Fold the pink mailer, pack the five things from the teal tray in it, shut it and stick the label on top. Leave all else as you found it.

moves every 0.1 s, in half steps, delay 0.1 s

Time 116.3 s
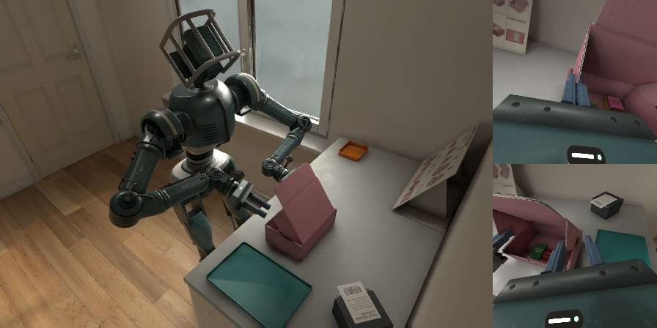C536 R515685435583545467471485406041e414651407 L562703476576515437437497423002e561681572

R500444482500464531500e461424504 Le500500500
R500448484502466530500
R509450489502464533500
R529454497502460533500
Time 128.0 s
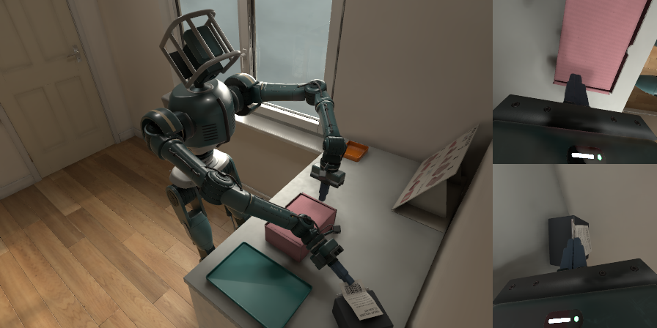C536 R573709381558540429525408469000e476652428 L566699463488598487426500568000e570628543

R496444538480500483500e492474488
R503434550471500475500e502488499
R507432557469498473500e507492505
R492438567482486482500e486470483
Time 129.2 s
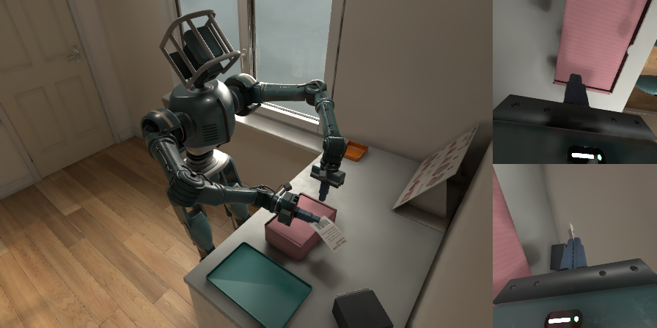C536 R555688426590514458512401494000e457639413 L566699463488598487426500568000e570628543

R447522592500466500500e461526486
R446526591501476502500e467546492
R448526584500486500500e480552498
R453526571e501544507
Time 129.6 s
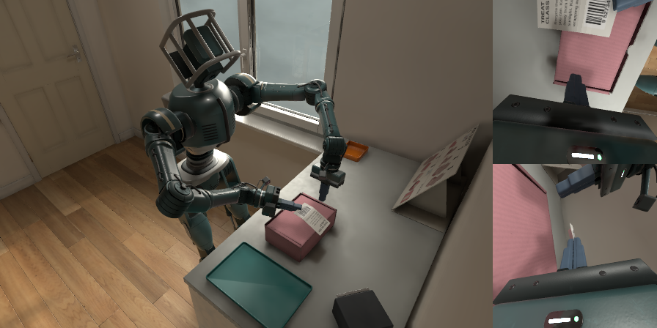C536 R544693446596514477514401497000e449646410 L566699463488598487426500568000e570628543

R460522558e511532509
R477514535
hold
R500500500
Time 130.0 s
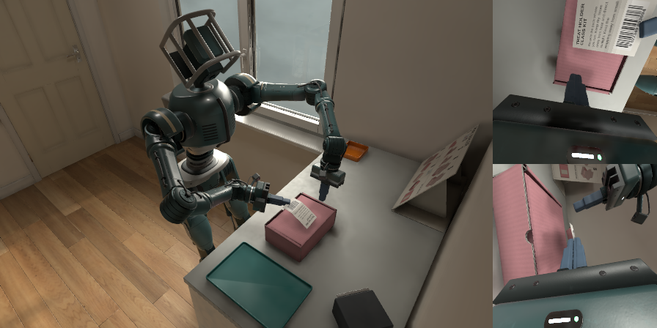C536 R537697456597514478514401498000e450653412 L566699463488598487426500568000e570628543

hold
R500504500502502499500 L496500495
R501528507502512499500 L481504474
R499552514500522500500 L464508449e477500446
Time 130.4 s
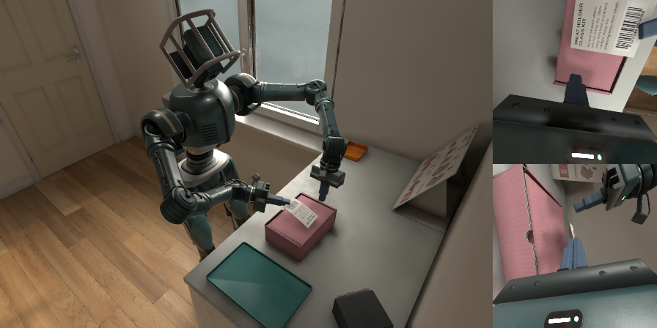C536 R537698456596513477513401497000e450654412 L566699462488598487426500568000e569628543

R496550511 L455514438
R498530504500506500500 L454516440
L452524444
L456532448
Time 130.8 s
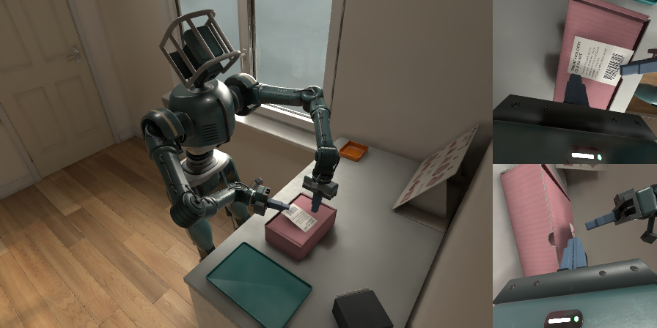C536 R537706458594513468513401496000e454663417 L556702450488598487426500568000e564630531

R500500500 L473540468500502500500
L492542488
L502536499
R500500500500500500514 L501528502e500508497
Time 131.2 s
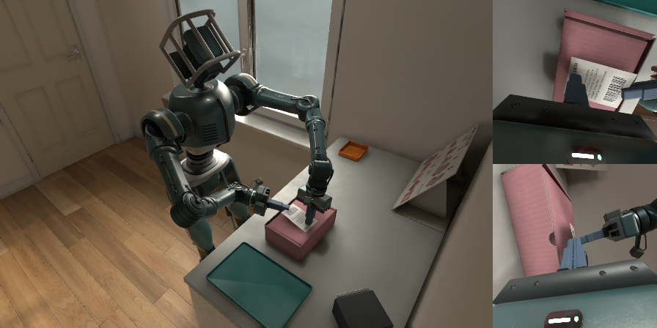C536 R537706458594514468513401496000e454664417 L552711444488598488427499568000e559636523

R498496501500500500513 L501518502
R498494501
R502496499
R497498500
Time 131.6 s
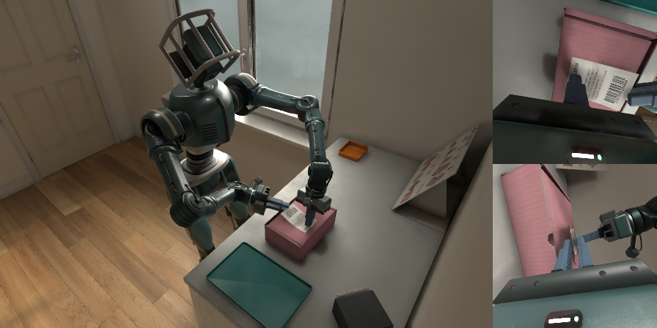C536 R536705458594514468513401496013e454663417 L552711444488598487427500568000e559636523

R470496508e490500495
R441490514504502505500e481498490 L501514502502500499528
R432476500517504520500e461474476 L498494504
R436466478530508535540e442442460 L491476511
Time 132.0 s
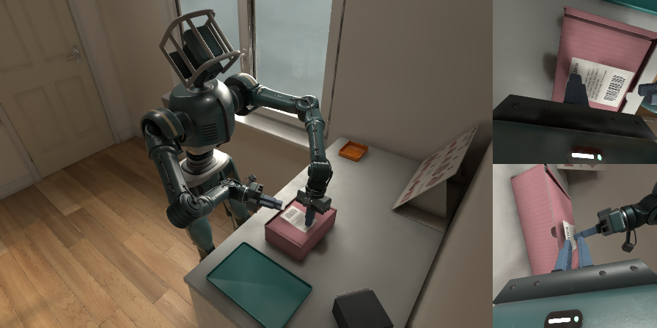C536 R528704460593517468516402493013e452663416 L551711444489599487427500568002e559636523

R442464457535508544540e424412454 L469470529
R446468446535508547540 L448484547498500501500
R450472435537510547540 L452506546
R456480430537510547540 L469524529501500502500
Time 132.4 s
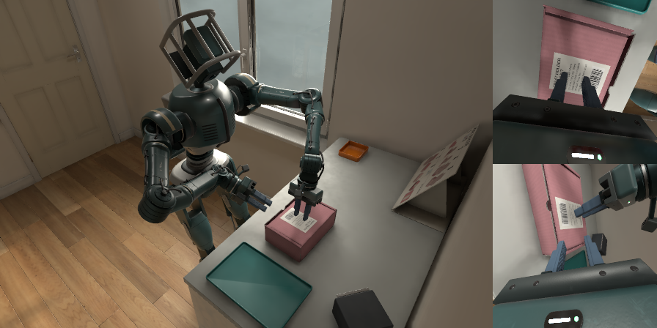C536 R516696451580553471544416468040e437647407 L544708451489598487427501568028e562631528

R460480432535508544536 L486532512
R461480436534508542500 L495534504
R461480439532510541500 L501524502
R461482439534510540500
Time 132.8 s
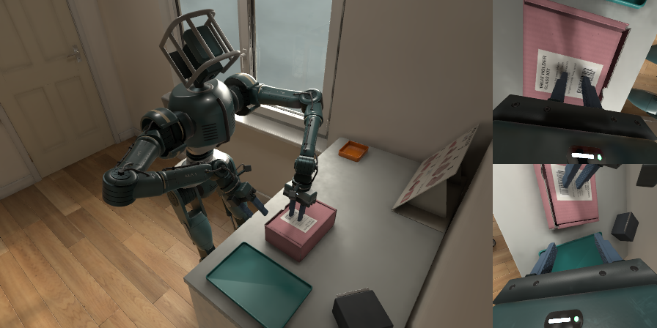C536 R507691437558580484563444446076e416629406 L541712454489598486427501568028e563632529

R470484452529506533500e468490506
R485492476517502520500
hold
hold
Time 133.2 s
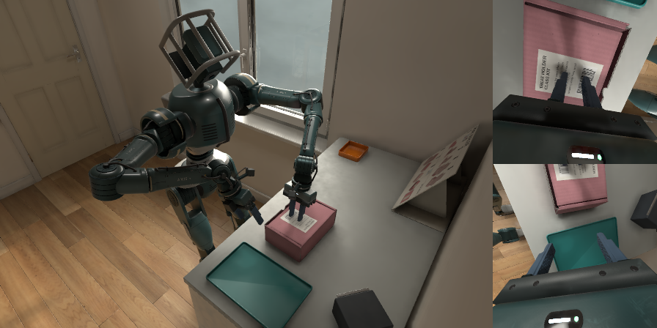C536 R502688429542591497569466436080e409626407 L541712454489598486427501568028e563632530

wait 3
R503502497
hold
R503502497
hold
R503502497
L501518502
L501492502e500488503
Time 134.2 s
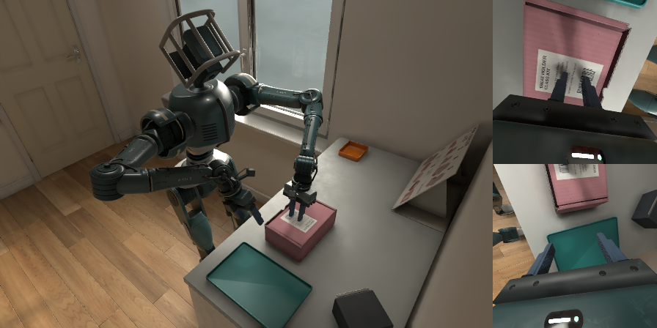C536 R502688429542591496569466436080e410626407 L541712454489598486427501568028e563632530

L501456504501500502540e502468509
L511420517500500500540e512452532
L526408536497500497540e520446554
L541420554496500495538e525450573
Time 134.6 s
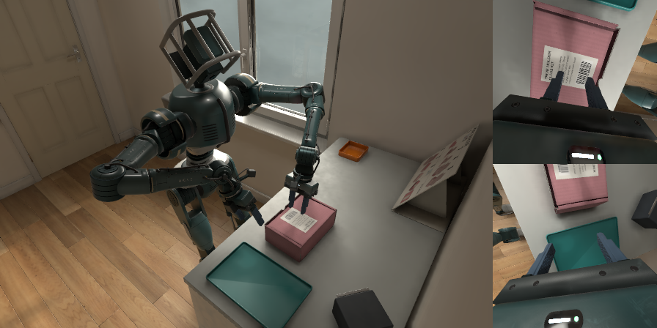C536 R502688429542591496569466436080e410626407 L543701456489598486427501568047e564626532

L550436571497500497500e527460587
L556452581497500497500e526474596
L560468586497500497500e523486604
L563474589496500495500e517492606
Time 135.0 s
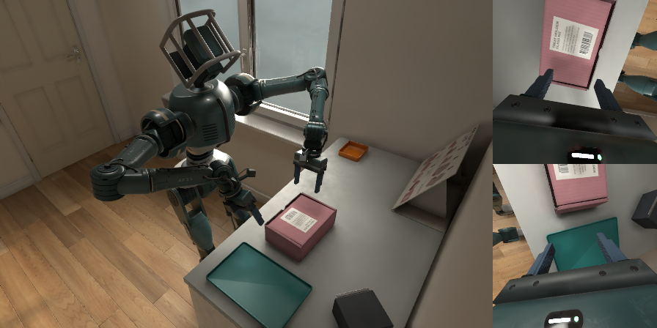C536 R502688429542591496569466436080e410626407 L554688472492598483427506568080e570618550

L560478586496500495500e509494600
L538486557
hold
hold
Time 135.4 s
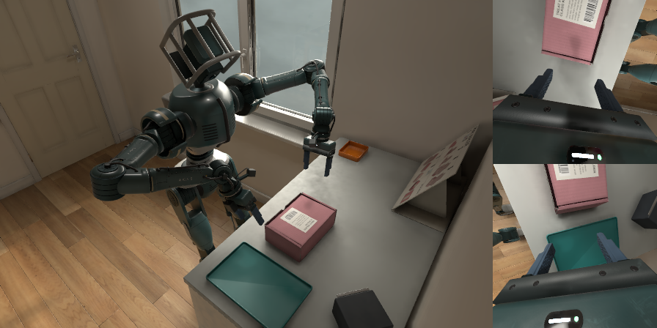C536 R502688429542591496569466436080e410626407 L564684486494598481427509568080e572616570

L500500497
hold
hold
hold
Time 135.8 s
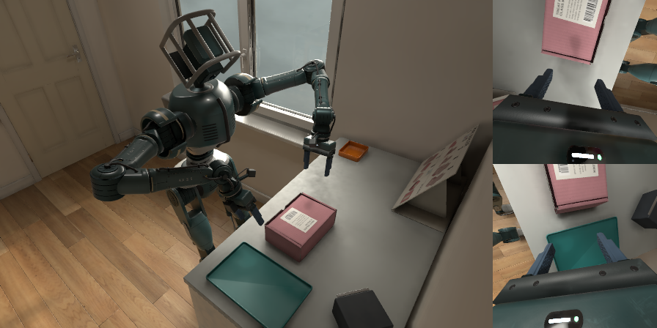C536 R502688429542591496569466436080e410626407 L564684486494598481427509568080e572616570

L502500499
hold
L501500502
hold
hold
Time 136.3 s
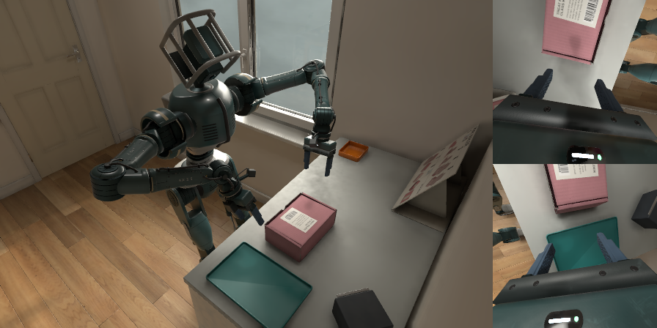C536 R502688429542591496569466436080e410626407 L564684486494598481427509568080e572616570

hold
hold
hold
hold
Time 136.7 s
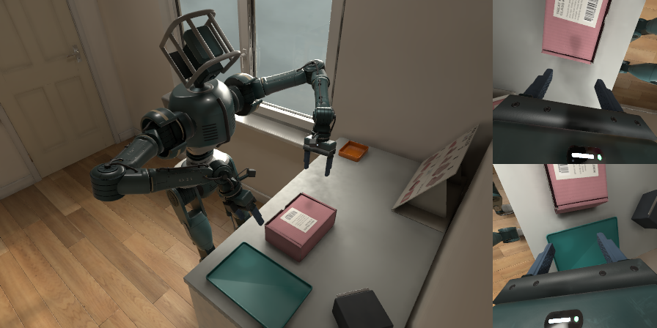C536 R502688429542591496569466436080e410626407 L564684486494598481427509568080e572616570

hold
hold
hold
hold
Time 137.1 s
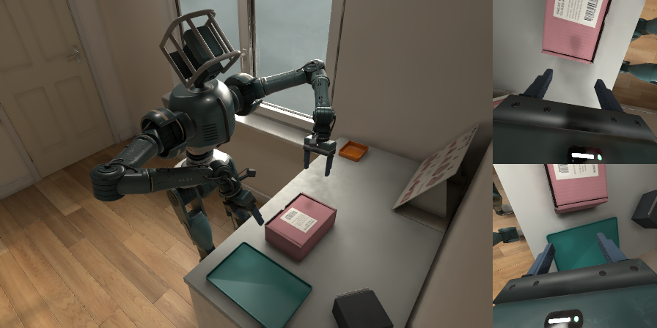C536 R502688429542591496569466436080e410626407 L564684486494598481427509568080e572616570

done
